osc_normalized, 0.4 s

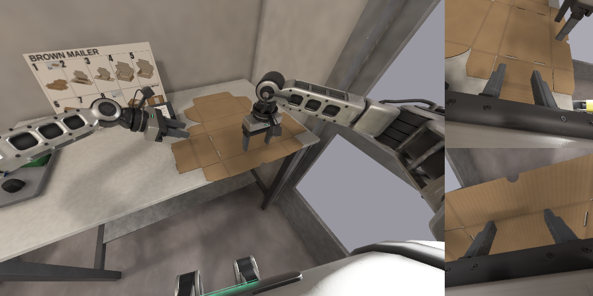R 451 -212 896, 0 0 -100, -19 98 0, 80. L 520 33 946, 16 -82 -55, -98 -19 0, 43. Base. Head -12 48. Camera 117 -16 1280, 66 -14 -74, -21 -98 0

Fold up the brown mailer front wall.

[-0.024, -0.028, 0.029, 0.037, -0.024, -0.140, -0.51, 0.043, -0.136, -0.076, 0.059, 0.012, -0.004, 0.09, 0.000, 0.000, 0.000, 0.000, 0.000]
